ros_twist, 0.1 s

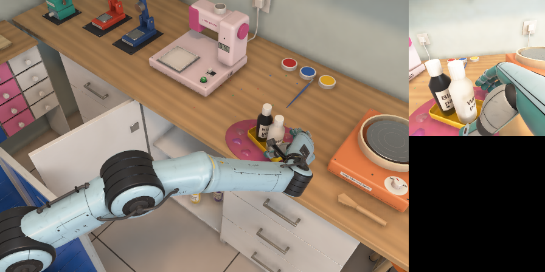R 496 830 415, -62 29 -73, 24 95 17, 96, tips 18 -1 148, 25 112 149, 5 113 150, -15 113 145, -33 114 127. Camera 802 67 1365, -41 50 -76, 77 63 0

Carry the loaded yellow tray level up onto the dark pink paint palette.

twist: {linear: {x: 0.140, y: -0.055, z: 0.092}, angular: {x: 0.00, y: 0.00, z: 0.00}}
gripper: {position: 0.096}
thumb: {thumb_x: 0.000, thumb_y: 0.000, thumb_z: 0.000}
index: {index_x: 0.000, index_y: 0.000, index_z: 0.000}
middle: {middle_x: 0.000, middle_y: 0.000, middle_z: 0.000}
ring: {ring_x: 0.000, ring_y: 0.000, ring_z: 0.000}
little: {little_x: 0.000, little_y: 0.000, little_z: 0.000}
